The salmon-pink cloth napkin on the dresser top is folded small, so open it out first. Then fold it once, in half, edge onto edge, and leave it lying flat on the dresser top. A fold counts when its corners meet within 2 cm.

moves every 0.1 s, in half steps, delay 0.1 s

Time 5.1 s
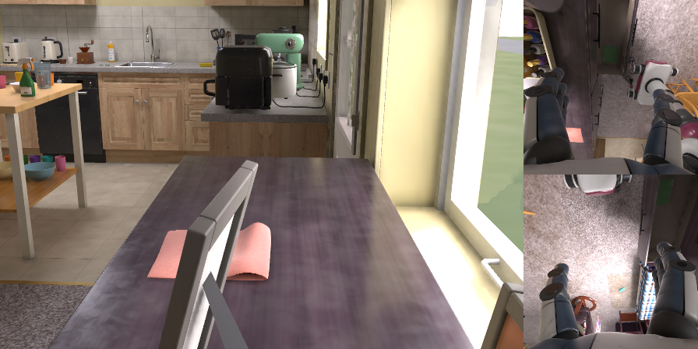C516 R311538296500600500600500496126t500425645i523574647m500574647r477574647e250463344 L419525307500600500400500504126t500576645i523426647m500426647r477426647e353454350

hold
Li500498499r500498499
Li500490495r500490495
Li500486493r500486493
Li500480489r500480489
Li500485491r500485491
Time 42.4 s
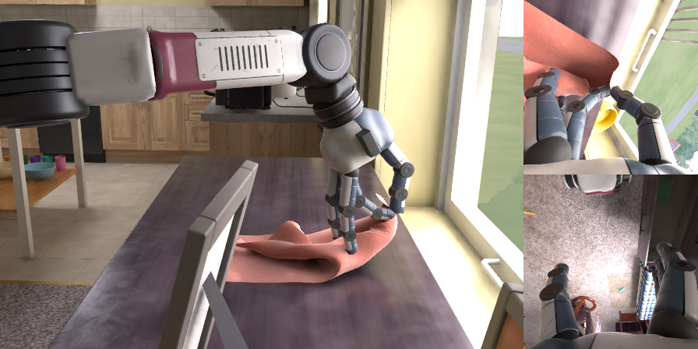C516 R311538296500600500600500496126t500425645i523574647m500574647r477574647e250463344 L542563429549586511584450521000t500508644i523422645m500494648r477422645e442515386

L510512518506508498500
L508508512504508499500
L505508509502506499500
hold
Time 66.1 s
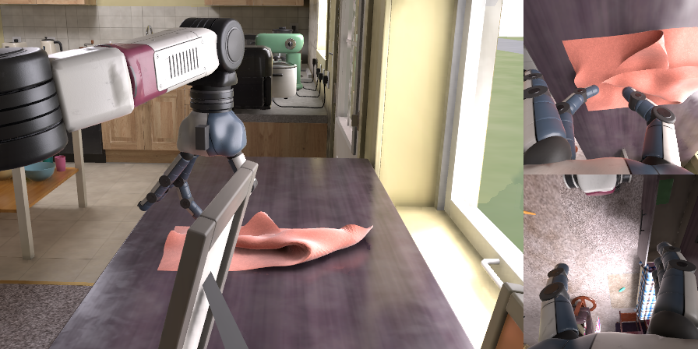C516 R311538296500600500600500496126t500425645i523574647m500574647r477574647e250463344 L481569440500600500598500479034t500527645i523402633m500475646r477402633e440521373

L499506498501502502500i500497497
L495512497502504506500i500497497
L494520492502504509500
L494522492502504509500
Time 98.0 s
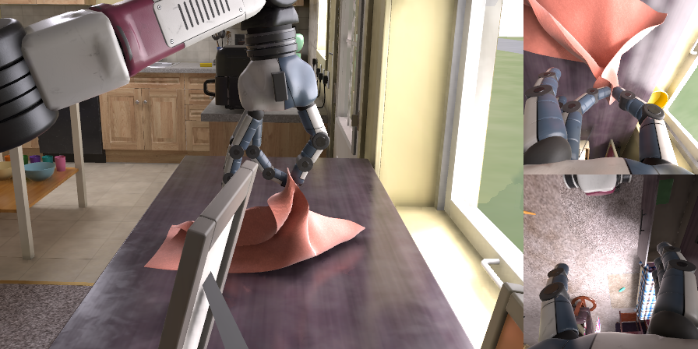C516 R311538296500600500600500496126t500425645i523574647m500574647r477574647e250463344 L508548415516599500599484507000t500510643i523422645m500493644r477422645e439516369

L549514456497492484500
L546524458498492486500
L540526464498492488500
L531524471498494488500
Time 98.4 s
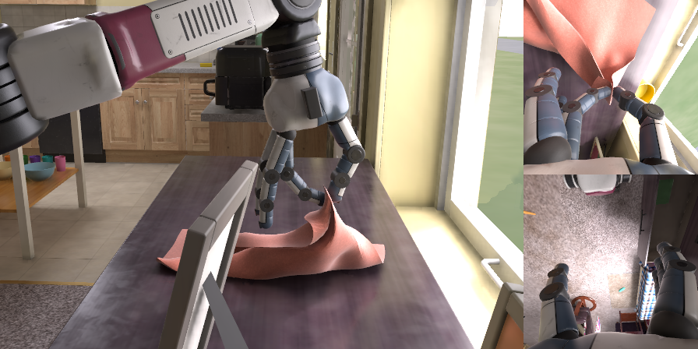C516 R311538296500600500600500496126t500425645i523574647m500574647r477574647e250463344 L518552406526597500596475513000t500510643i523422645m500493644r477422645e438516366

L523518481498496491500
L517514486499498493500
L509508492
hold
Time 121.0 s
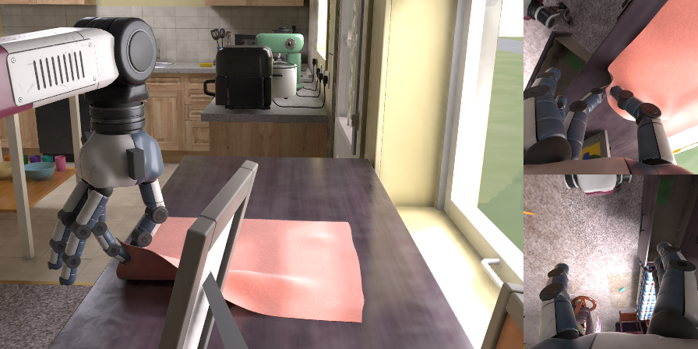C516 R311538296500600500600500496126t500425645i523574647m500574647r477574647e250463344 L458569403500600500582500558000t500509645i523422645m500497648r477422645e418518335

L497510490
hold
L500500500
hold
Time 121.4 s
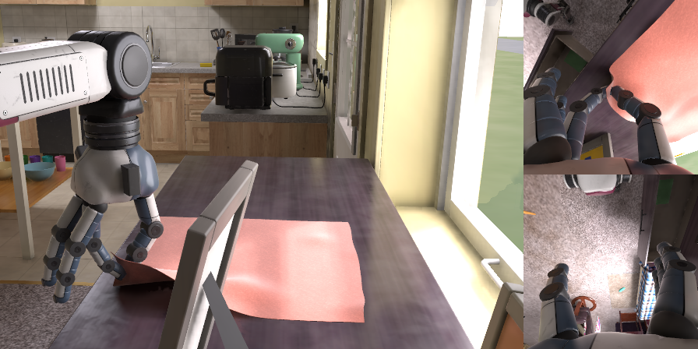C516 R311538296500600500600500496126t500425645i523574647m500574647r477574647e250463344 L457572400500600500581500558000t500509645i523422645m500497648r477422645e416519332

L499502498
L498512491e496510495
L497522487e491514489
L496524485501500502500
L495518488
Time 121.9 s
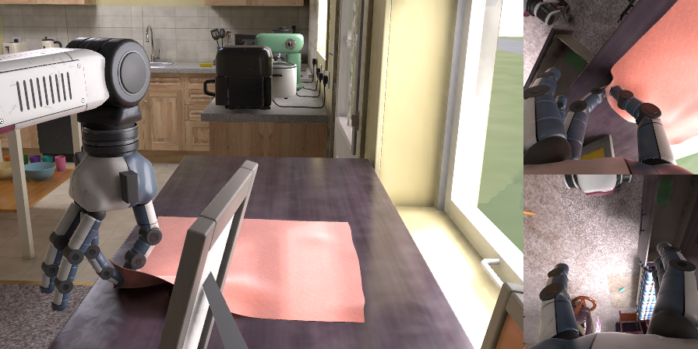C516 R311538296500600500600500496126t500425645i523574647m500574647r477574647e250464344 L457574399500600500581500558000t500509645i523422645m500497648r477422645e415520331

L498510494
hold
hold
hold
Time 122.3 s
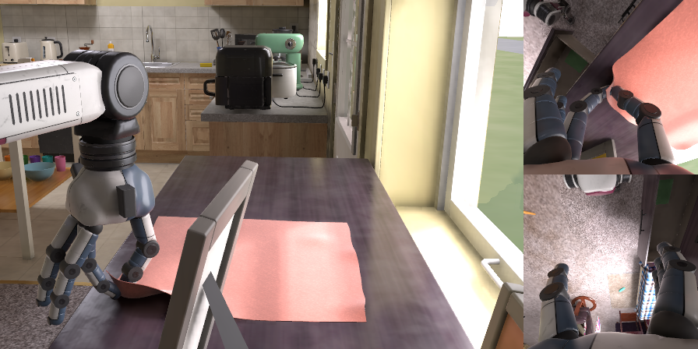C516 R311538296500600500600500496126t500425645i523574647m500574647r477574647e250464344 L456577397500600501581500558000t500509645i523422645m500497648r477422645e414521330

L510482505
L519460513499498498500
L530442520499496498500
L536430524500494500500e532482535
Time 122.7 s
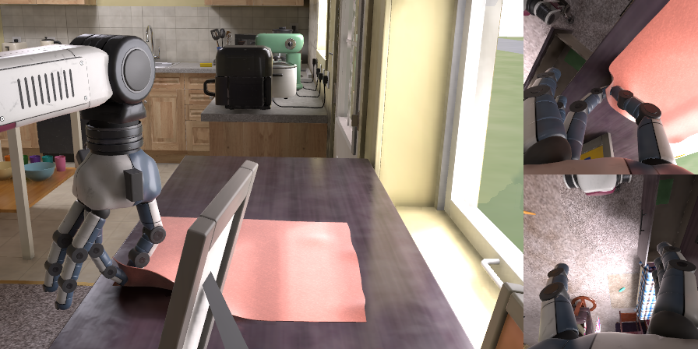C516 R311538296500600500600500496126t500425645i523574647m500574647r477574647e250464344 L459571399500600500581500559000t500509645i523422645m500497648r477422645e415520332

L538426526
L538426526500496500500e529452544
L539426530497494500500
L538426536499492498500e527448551
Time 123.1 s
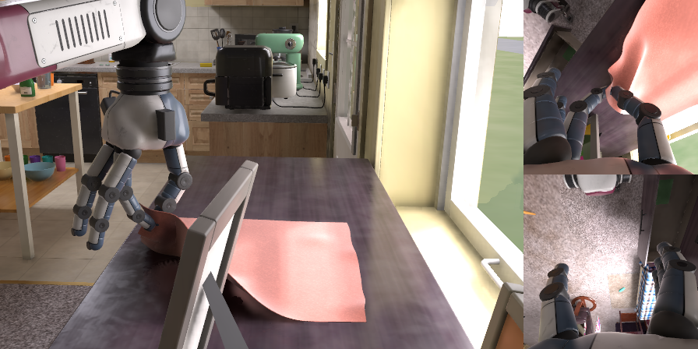C516 R311538296500600500600500496126t500425645i523574647m500574647r477574647e250464344 L467555404499600500579500562000t500509645i523422645m500497648r477422645e422513339

L536432543499492498500e525450555
L534436550499490498500e522446560
L530444561500488500500e524456566
L527454569502486499500e524464569
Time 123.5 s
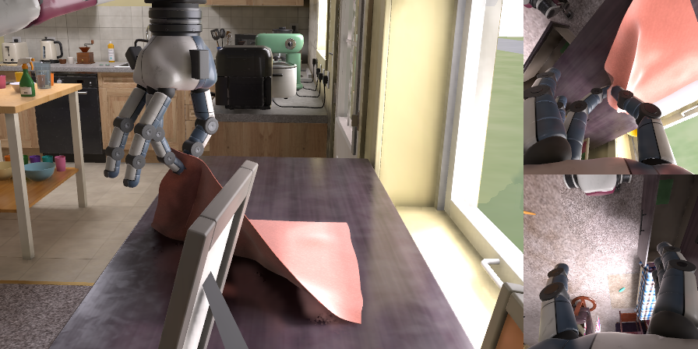C516 R311539296500600500600500496126t500425645i523574647m500574647r477574647e250463344 L474541414500600499574501567000t500509645i523422645m500497648r477422645e427502351

L519468578502486499500e521466571
L510484583502484499500e518472571
L496508582502484499500e514482557
L481528576502484499500
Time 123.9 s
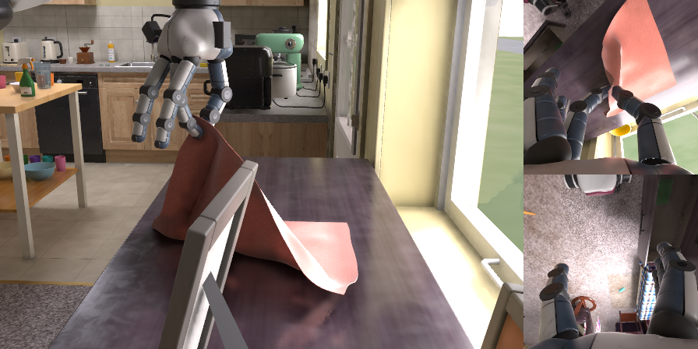C516 R311538296500600500600500496126t500425645i523574647m500574647r477574647e250463344 L478535430500600499566501575000t500509645i523422645m500497648r477422645e432495366

L478534563502486499500
L479532549502490499500
L484524537500492500500
L486518527500494500500
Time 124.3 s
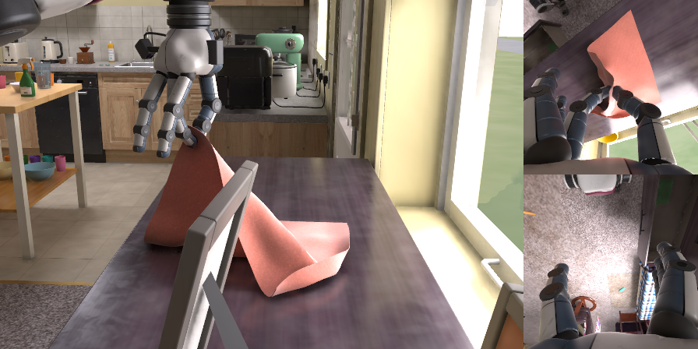C516 R311538296500600500600500496126t500425645i523574647m500574647r477574647e250463344 L473542443500600499560500580000t500509645i523422645m500497648r477422645e435496374

L494510515
hold
hold
hold
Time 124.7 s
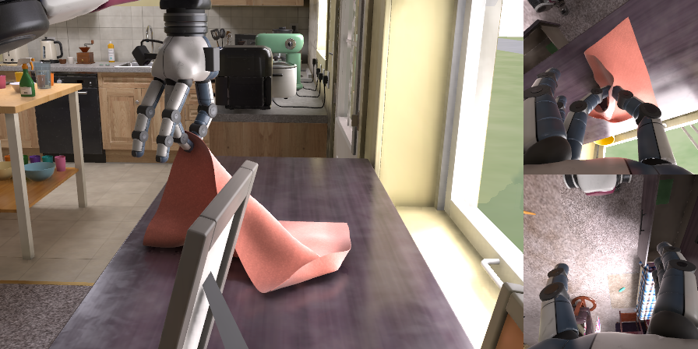C516 R311538296500600500600500496126t500425645i523574647m500574647r477574647e250463344 L472544446500600499558500581000t500509645i523422645m500497648r477422645e436497376

hold
hold
hold
hold
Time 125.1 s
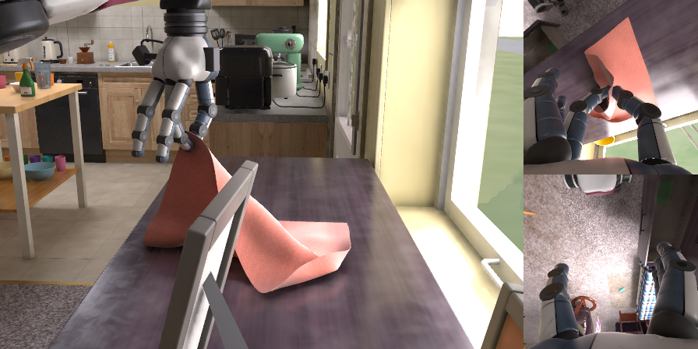C516 R311538296500600500600500496126t500425645i523574647m500574647r477574647e250463344 L472544446500600500558500581000t500509645i523422645m500497648r477422645e436497376

hold
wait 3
L498502501
L492514509500498500500
L484528519
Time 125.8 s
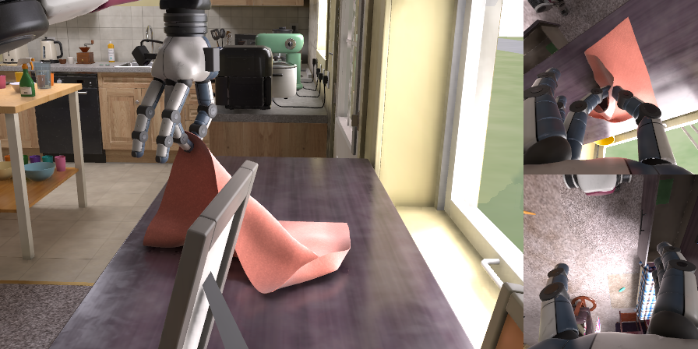C516 R311538296500600500600500496126t500425645i523574647m500574647r477574647e250463344 L472544446500600500558500582000t500509645i523422645m500497648r477422645e436497376

L478544529500496500500
L473552536
L471558537500496500500
L470560536501494502500e514538514
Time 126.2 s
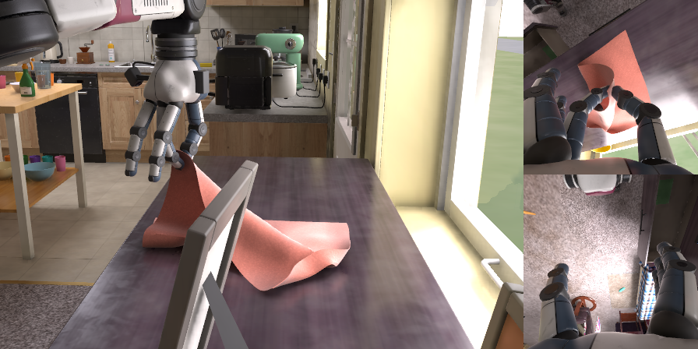C516 R311538296500600500600500496126t500425645i523574647m500574647r477574647e250463344 L467554452500600499556500583000t500509645i523422645m500497648r477422645e437500378

L472560534e519554516
L472558534e517558517
L476554528502498499500e513548515
L480548522e509536514
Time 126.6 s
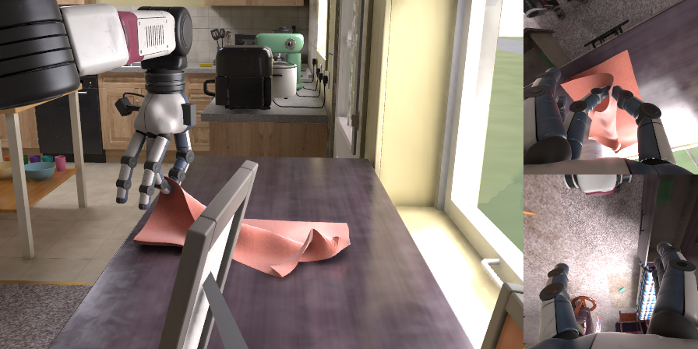C516 R311538296500600500600500496126t500425645i523574647m500574647r477574647e250463344 L461566460500600500554500584000t500509645i523422645m500497648r477422645e441509382

L484538516e506528510
L489532512e505522509
L491524508
L492518506
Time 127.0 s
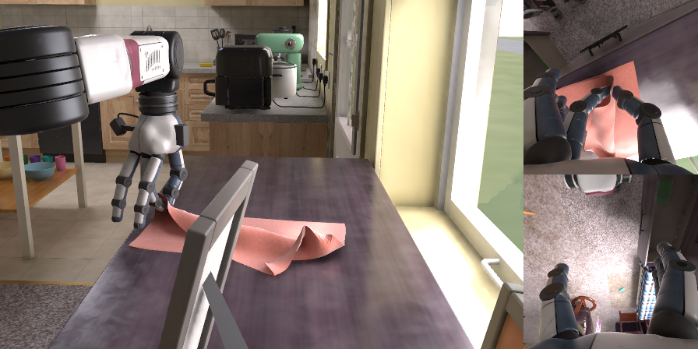C516 R311538296500600500600500496126t500425645i523574647m500574647r477574647e250463344 L458574463500600501553499584000t500509645i523422645m500497648r477422645e442516384

L497514503
hold
L500500500
hold
Lm500525486
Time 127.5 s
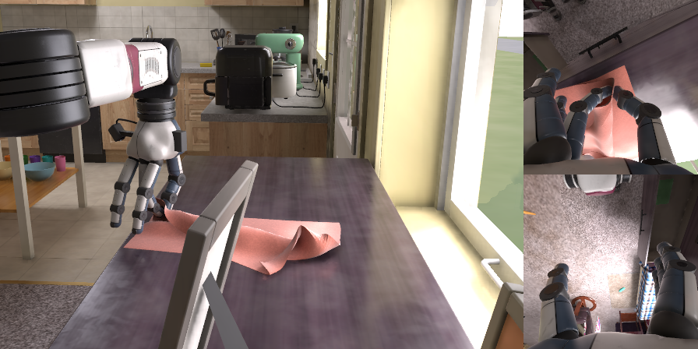C516 R311538296500600500600500496126t500425645i523574647m500574647r477574647e250463344 L458576463500600501554499584000t500509645i523422645m500497648r477422645e442517385

Lt500494496i500494497m500513491r500494497
L500498500t500511499i500486492m500490498r500483490
Lt500520500i500481489m500474499r500482489
Lt500524500i500485490m500472499
Li500489492m500479500r500488491
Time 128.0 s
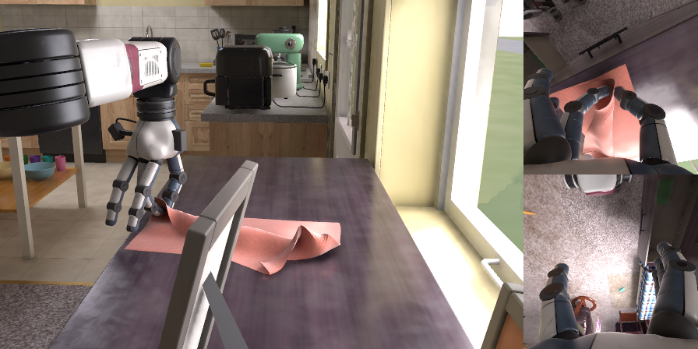C516 R311538296500600500600500496126t500425645i523574647m500574647r477574647e250463344 L458576463500600501553499585010t500516644i523410639m500489646r477409638e442517385

Lt500510500i500492494m500491500
Lt500504500
hold
L501498502
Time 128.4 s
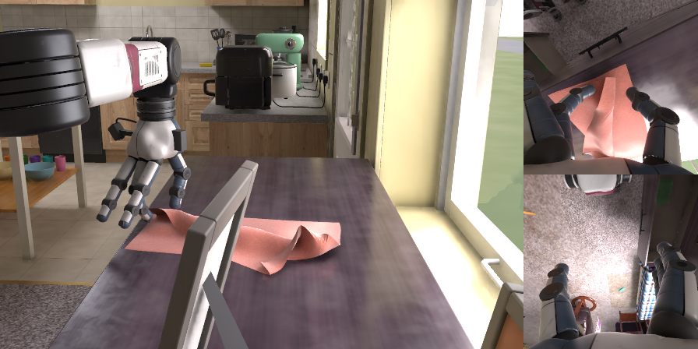C516 R311538296500600500600500496126t500425645i523574647m500574647r477574647e250463344 L458576463500600501553499585046t500533645i523397629m500469646r477398630e442517385

L501496502
L501492504
L502486506
L502476506498502501500e503520510
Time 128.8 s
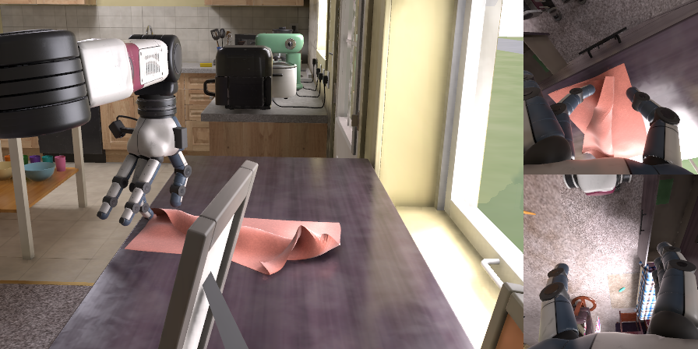C516 R311538296500600500600500496126t500425645i523574647m500574647r477574647e250463344 L458575464500600501553499584047t500533645i523397629m500469646r477398629e443517385

L505466503498504501500e502516509
L510452499500510500500e502510509
L518444490499518498500e501506504
L538446471499536498500e500504494
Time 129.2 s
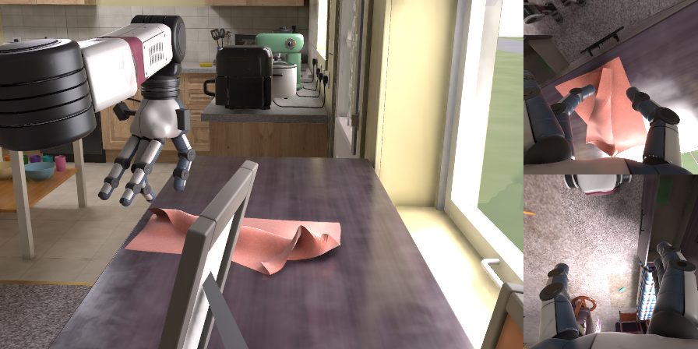C516 R311538296500600500600500496126t500425645i523574647m500574647r477574647e250463344 L460566464500600500558500582047t500533645i523397629m500469646r477398629e443519387

L561460448498554501500e498494479
L574474435498562501500e493484464
L577484433500564500500
L577492433499566498500
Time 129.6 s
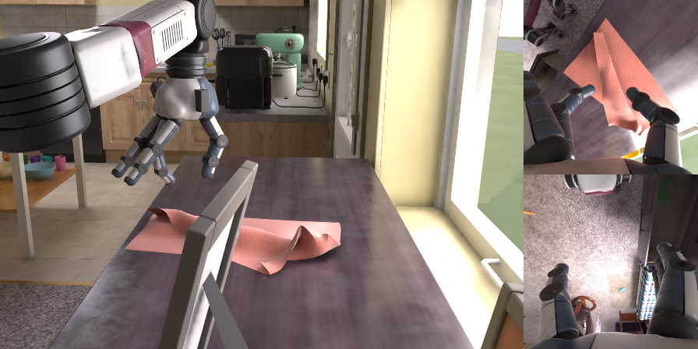C516 R311538296500600500600500496126t500425645i523574647m500574647r477574647e250463344 L472559453499600500584501554047t500533645i523397629m500469646r477398629e442518383

L577496433499568498500
L575498434499568498500
L573502438499566498500
L572506442499566498500
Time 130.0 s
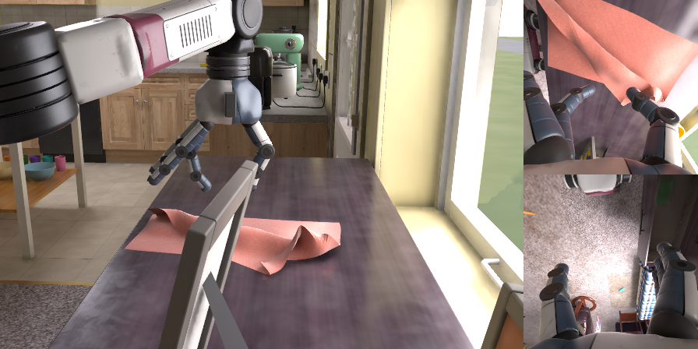C516 R311538296500600500600500496126t500425645i523574647m500574647r477574647e250463344 L488558439499600500600501507047t500533645i523397629m500469646r477398629e441516378

L568510448500564497500
L559510455500556497500
L547508463499546498500
L535508473499536498500
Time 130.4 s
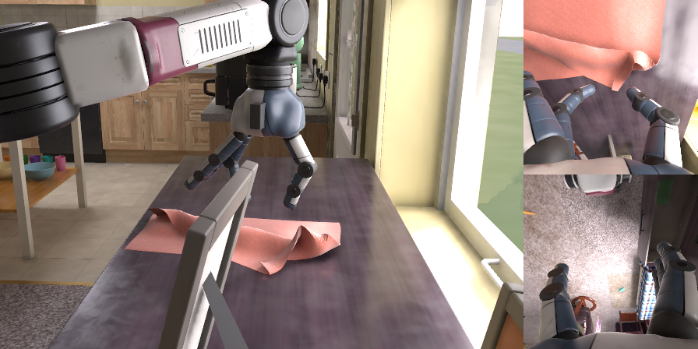C516 R311538296500600500600500496126t500425645i523574647m500574647r477574647e250463344 L502560428499600500593501464047t500533645i523397629m500469646r477398629e441515379

L526506481499526498500
L515502490499514498500
hold
L500500500
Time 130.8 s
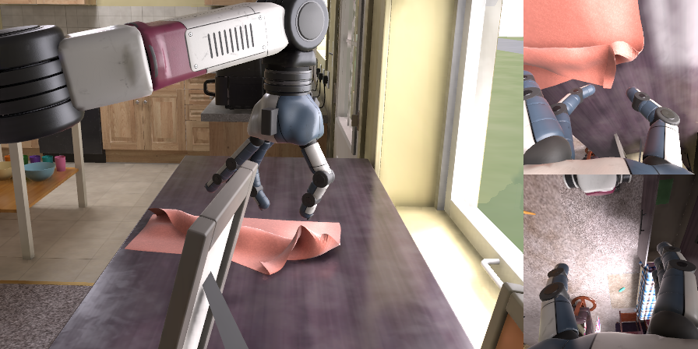C516 R311538296500600500600500496126t500425645i523574647m500574647r477574647e250463344 L506560425499600500586501449047t500533645i523397629m500469646r477398629e442516381

hold
L499502498500498500500
L496510495500488500500
L491518489502474499500
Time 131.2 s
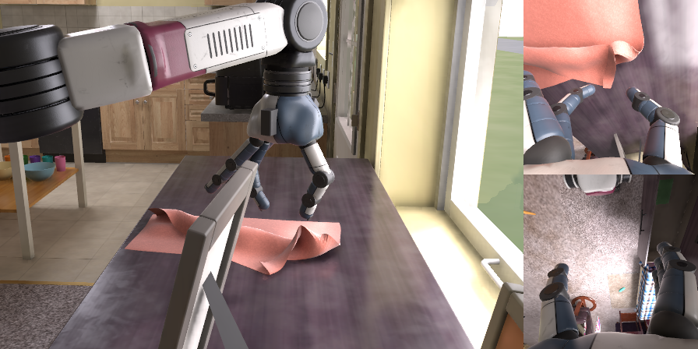C516 R311538296500600500600500496126t500425645i523574647m500574647r477574647e250463344 L506561425499600500587500450047t500533645i523397629m500469646r477398629e442516381

L489526483502462499500
L485532479500454500500
L485540479501452502500
L485544479501454502500
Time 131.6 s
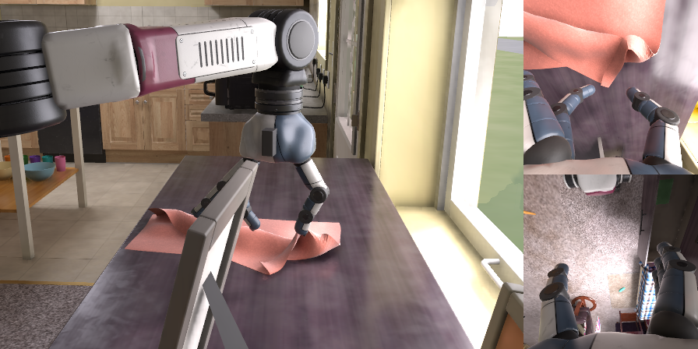C516 R311538296500600500600500496126t500425645i523574647m500574647r477574647e250463344 L503567421500600500597500477047t500533645i523397629m500469646r477398629e440515374

L490540485500470500500
L495534491500486500500
L499528496
L499522498
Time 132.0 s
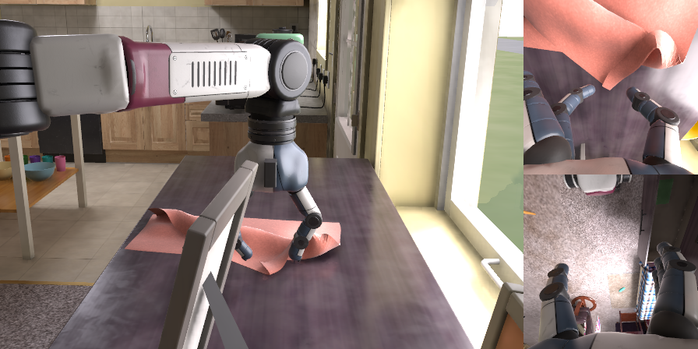C516 R311538296500600500600500496126t500425645i523574647m500574647r477574647e250463344 L502575418500600500600500496047t500533645i523397629m500469646r477398629e439515369

L500514500
L500508500
L500504500
L500502500
